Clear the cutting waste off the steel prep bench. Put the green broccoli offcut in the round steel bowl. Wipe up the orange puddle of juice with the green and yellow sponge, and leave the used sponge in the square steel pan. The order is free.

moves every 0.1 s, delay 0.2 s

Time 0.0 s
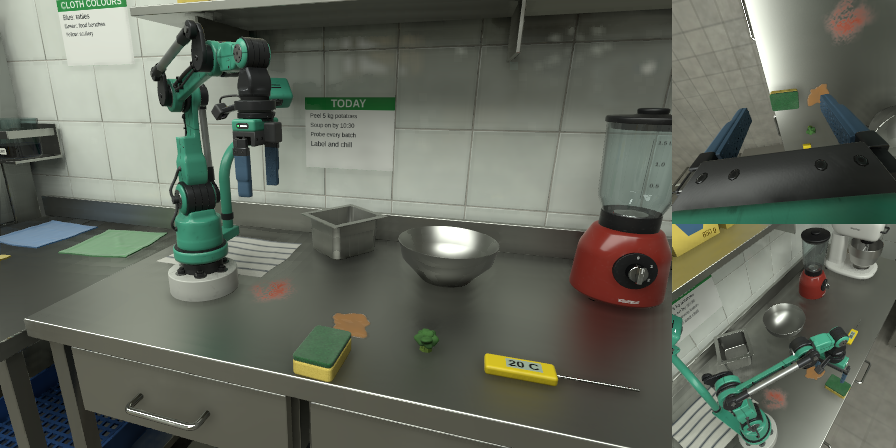C517 R473532402501600500530500595076

hold
R504502500
R510506499
R520512499499500499500
R533519498
R543524498499500498500
R547527497499500498500
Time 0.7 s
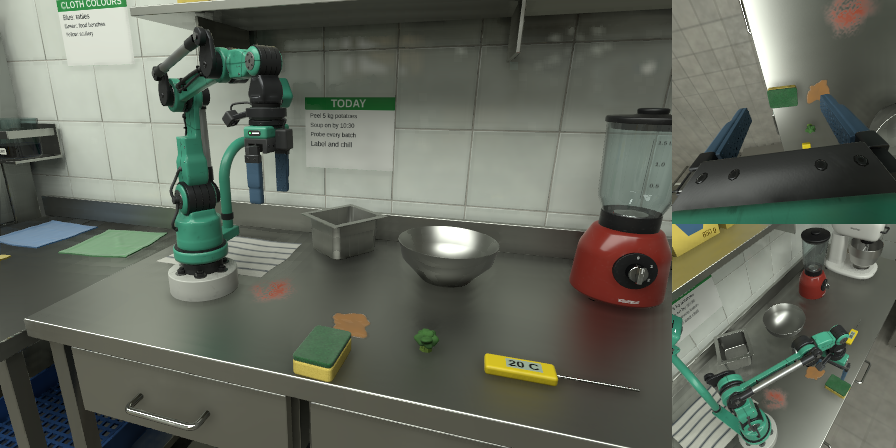C517 R479535402501600499530501595076

R548528497498500498500
R549528496498500498488
R549528496499500497500
R549528495499500497500
R550528496499500497500
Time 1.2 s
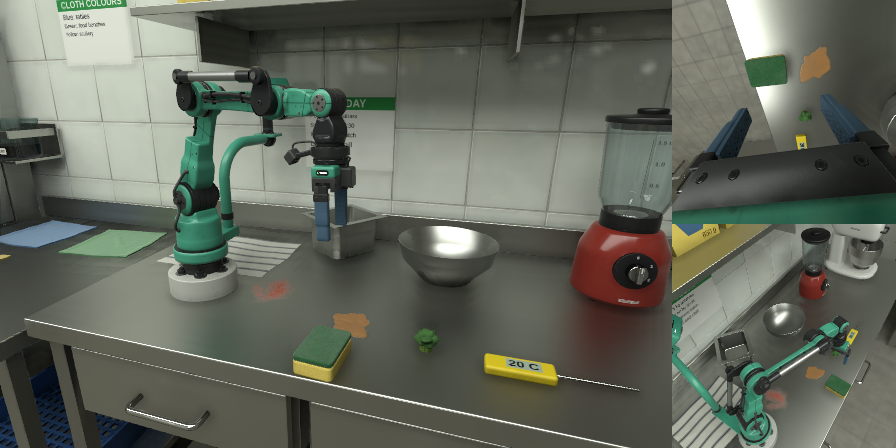C517 R503549400504600497530502595076

R550527496499500497500
R550528497
R549529496499500498500
R541532497
R531538498501500500500
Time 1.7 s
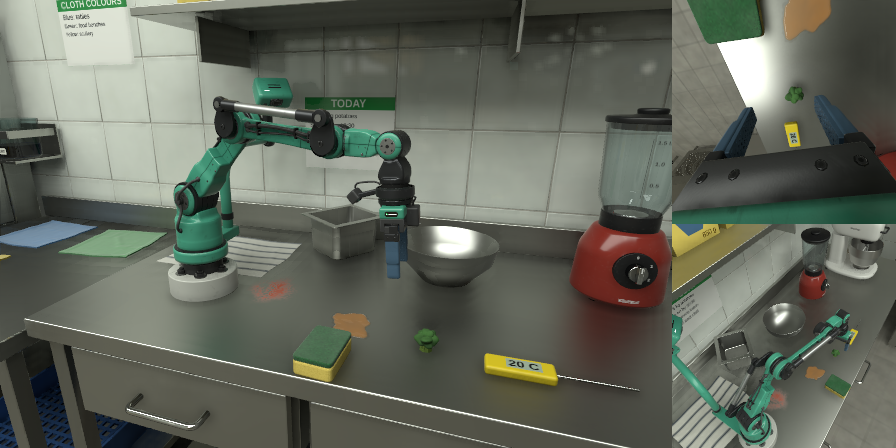C517 R529564398508600495530502595064

R518535499
R508526499501500501500
R503515499
hold
R500501500
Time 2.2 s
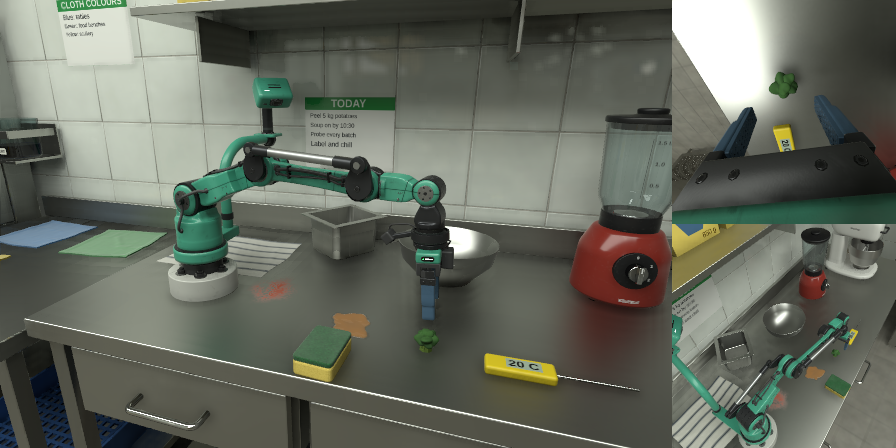C517 R540579398507600496530501595064

hold
hold
R499504500500500501500
R499511500501500502500
R499520500501500502500
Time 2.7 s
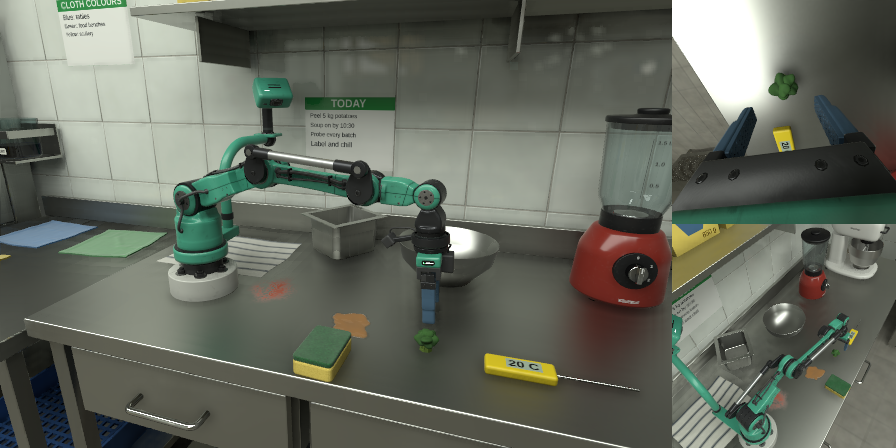C517 R540580398507600496530501595064

R498529500502500503500
R498530500
R499524500501500502500
R499515500
hold
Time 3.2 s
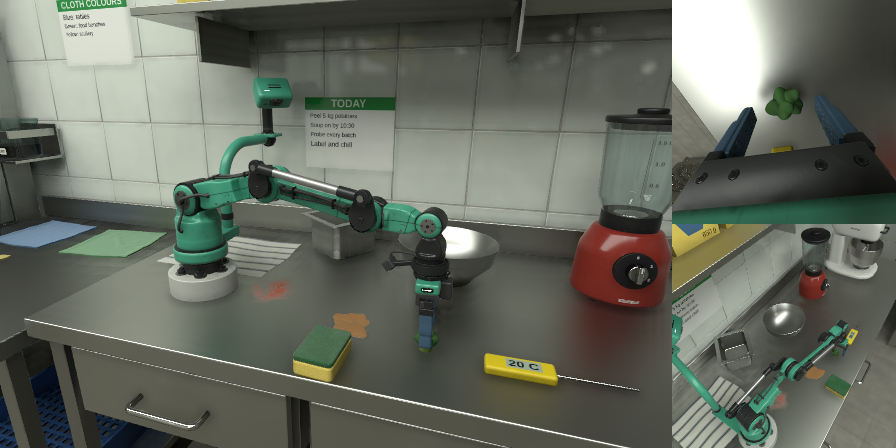C517 R540592398503600498530500595064

R500501500
R501499500500500500463
hold
R500500500
hold
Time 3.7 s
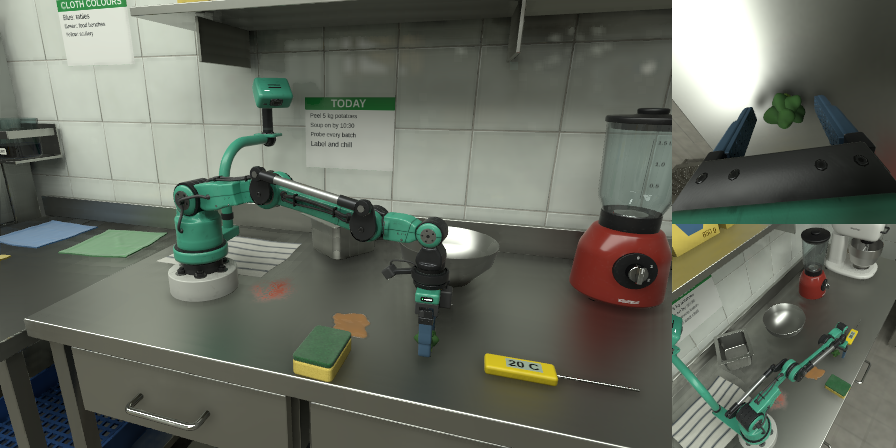C517 R540595398503600499530500595064

hold
hold
hold
R500497500
R500492500
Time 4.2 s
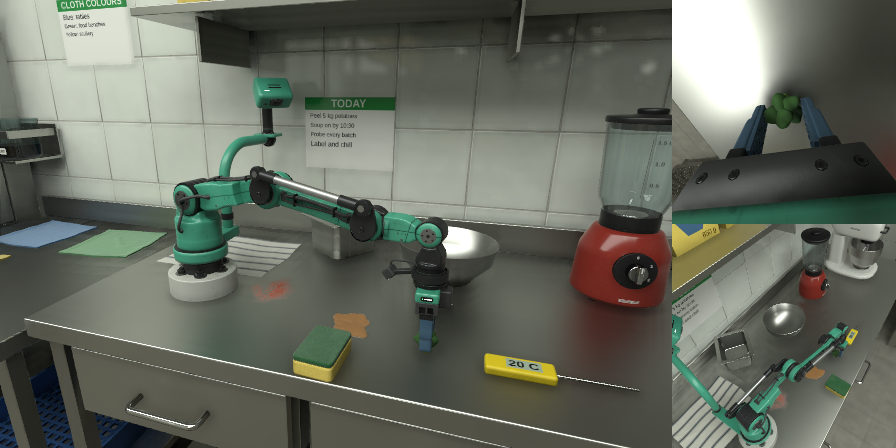C517 R540595398502600499530500595036

R500483500500500499500
R501475500499500498500
R501475500499500498500
R500481501499500498500
R499489500
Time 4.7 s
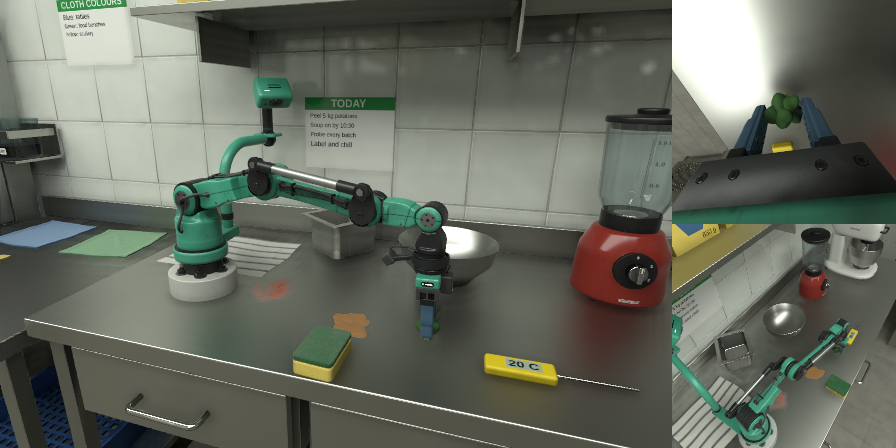C517 R540587398504600498530501595036

R500495500
hold
hold
R500500501
R502497506
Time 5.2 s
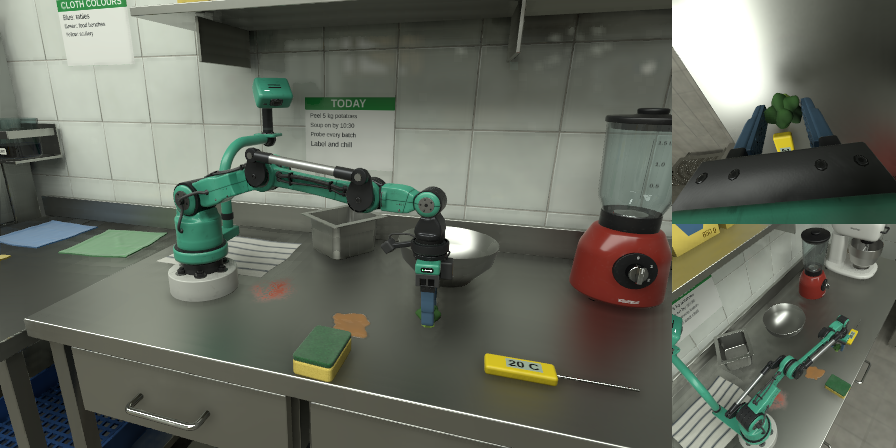C517 R540583398506600497530501595036

R505493515499500498500
R509486529499500497500
R513481541499500495500
R516477548499500494500
R517476550500500494500
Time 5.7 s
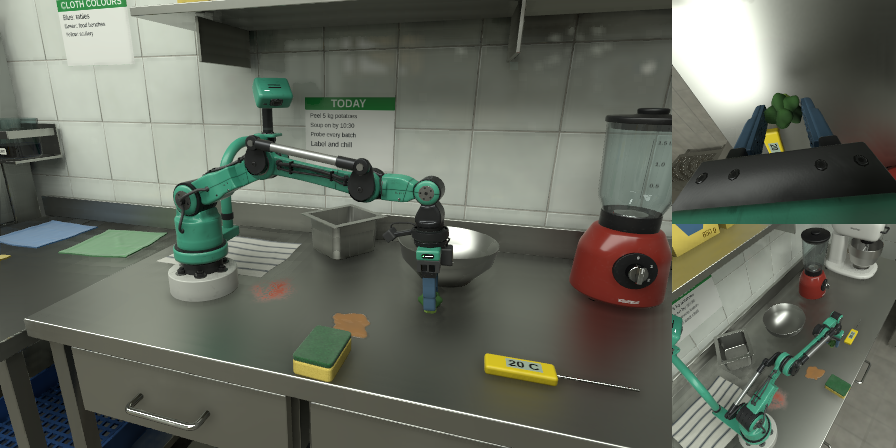C517 R542580404508600496530501595036

R517477552501500494500
R517480553501500494500
R517485555501500493500
R518489556502500493500
R518493558503500493500
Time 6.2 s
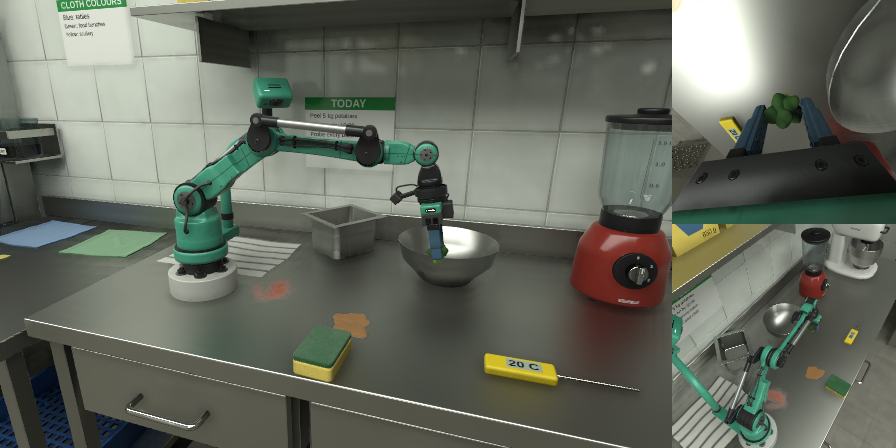C517 R551568433519598496530498595036

R518498557503500493500
R518506555503499494500
R518515550504499495500
R516530537503500498500
R513544524502500500500
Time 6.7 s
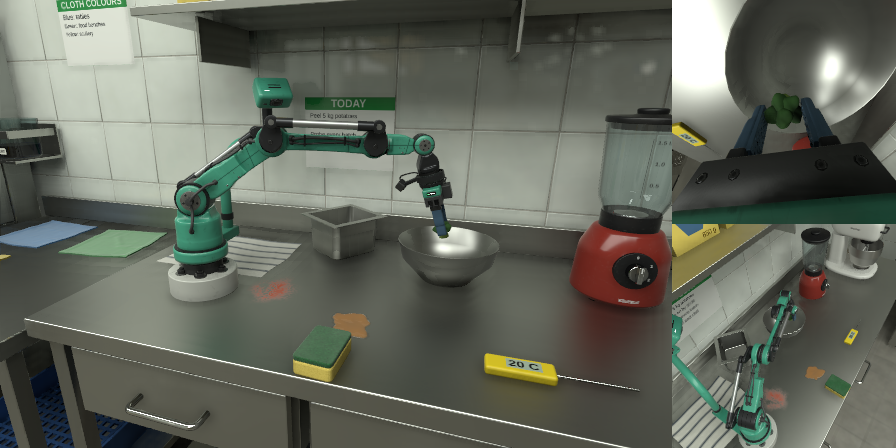C517 R560567462530595501529490595036

R510550511501500502500
R506547503500500503500
R503537500500500503500
R501524500500500502514
R500511500
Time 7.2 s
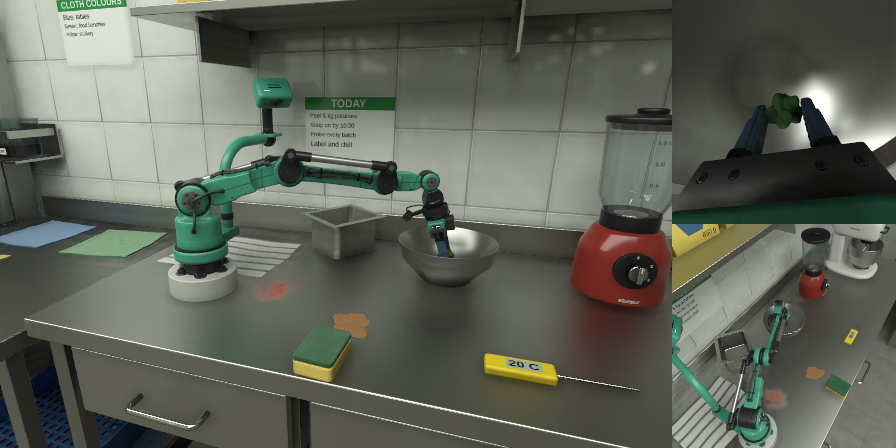C517 R566587470529596503529488595036

hold
hold
R500500499
hold
R500500500
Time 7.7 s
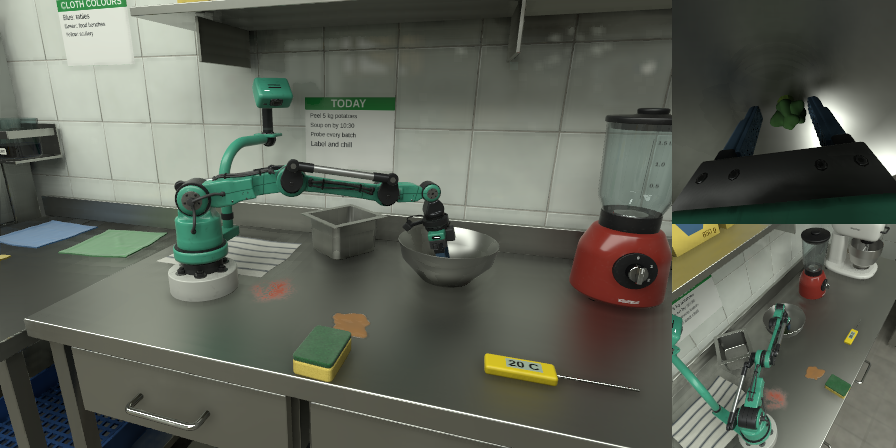C517 R566593470528596503529489595050

hold
hold
R499493500
R498485500
R497473500499497499500
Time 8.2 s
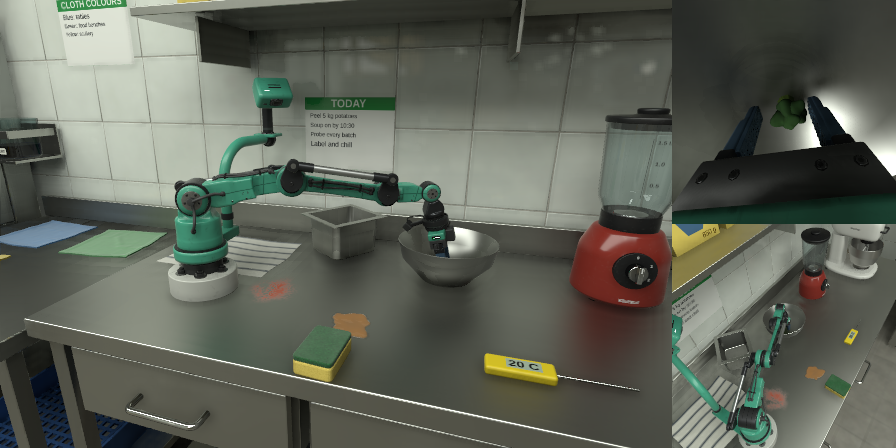C517 R566593470528596503529489595050

R496466499498493498526
R493461497496489498500
R491460494495485498500
R487467488494483499500
R482475482494482500500
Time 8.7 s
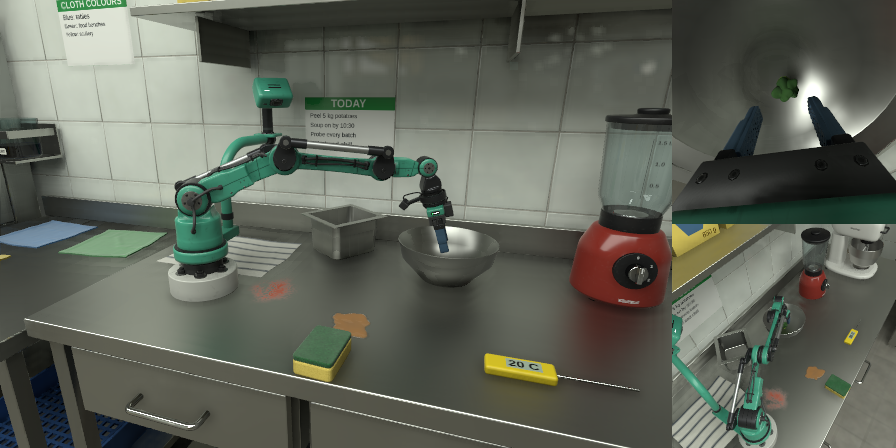C517 R563577469530595502518492598054

R477486474493483502500
R472494467493483503500
R469500462493483504500
R468502461493483505500
R468503460493483506500
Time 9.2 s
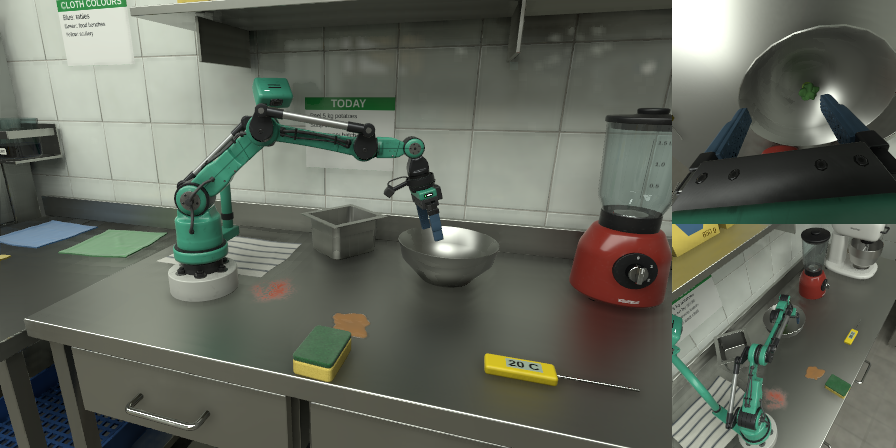C517 R552568457527596500487503599076

R467503460494482506500
R467504460495482505500
R467506461495483505500
R468508461495483506500
R468509460496482506500
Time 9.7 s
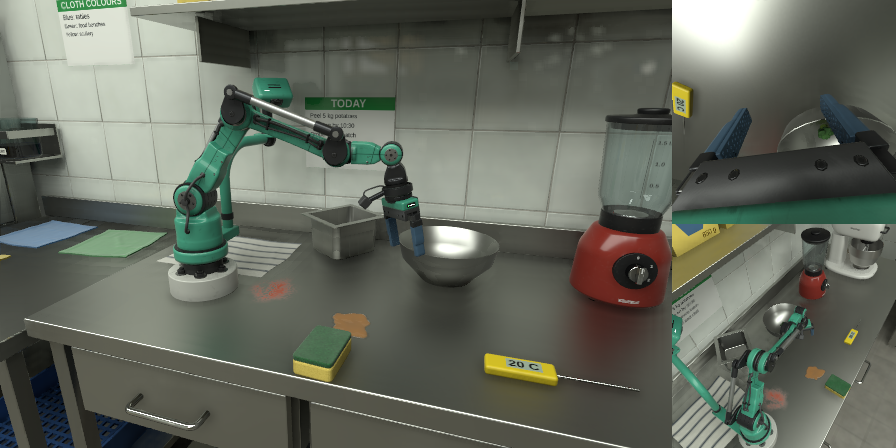C517 R535570437519598498456511589076

R468509460497482506500
R468509461497482506500
R468509461498482506500
R467510460499481506500
R468510461500482505500
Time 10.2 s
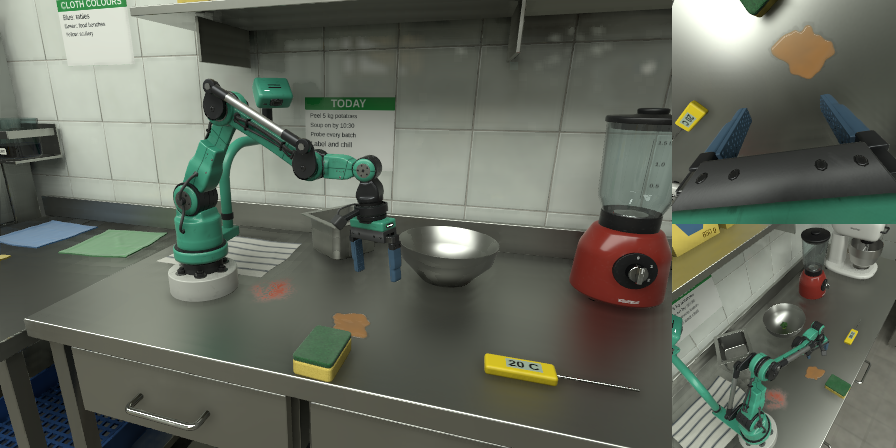C517 R519574416510599496430510571076

R468509460500482505500
R469509462501482505500
R472508466501484504500
R478506475501488503500
R485504483501492502500
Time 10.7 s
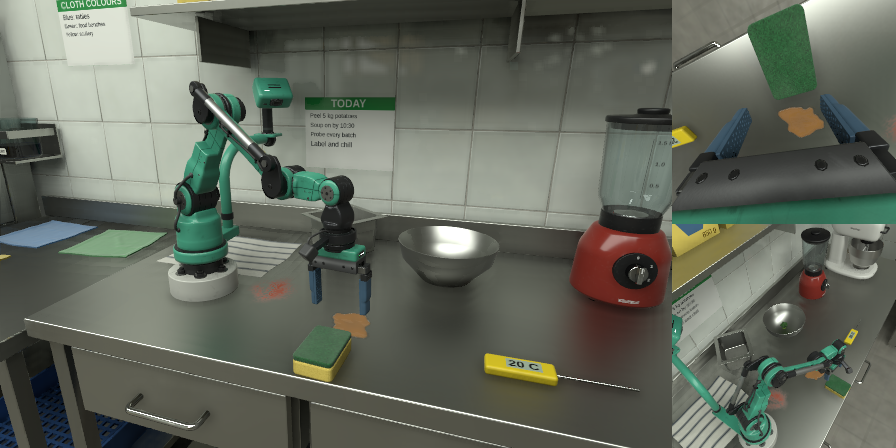C517 R502579397502600499411502545076

R493502492
R498501497
hold
hold
R500507500
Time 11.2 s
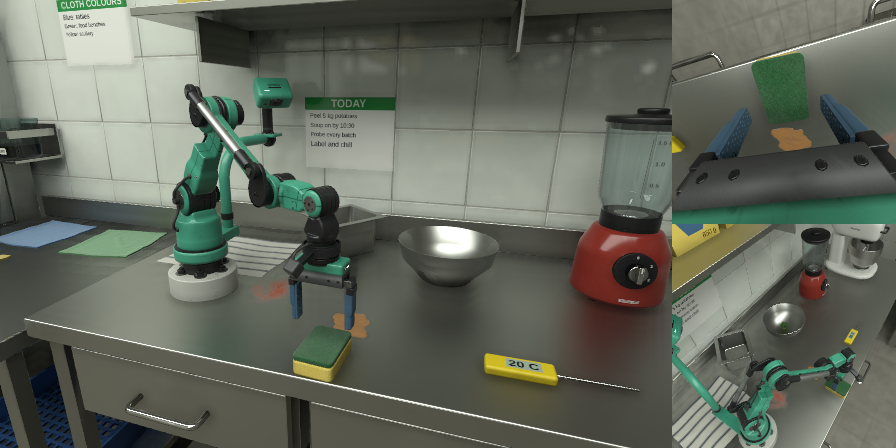C517 R497581391500600501407500536076

R499516500500499500500
R499526500
R500531500500500500497
R501528501
R501521501
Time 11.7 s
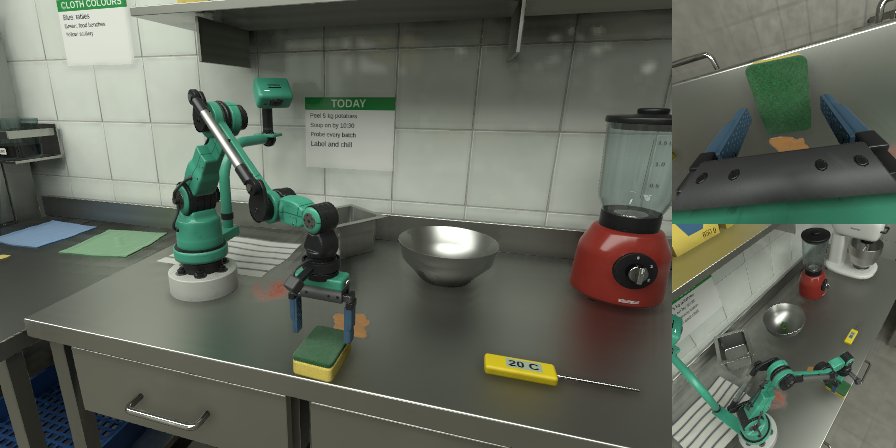C517 R497587391500600501407500536076

R500511500
R500504500500500500497
hold
R500500500500500500497
hold
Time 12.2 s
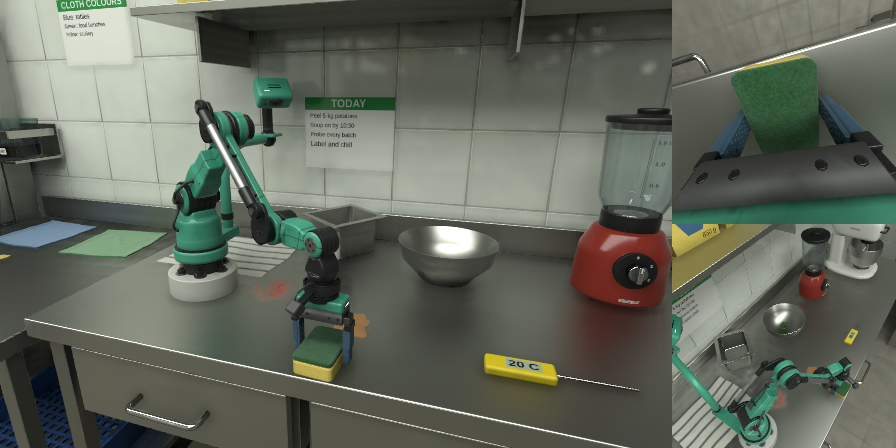C517 R497596391500600501407500536071

R500500500500500500497
R500500500
R500500500500500500497
hold
R500500500500500500497
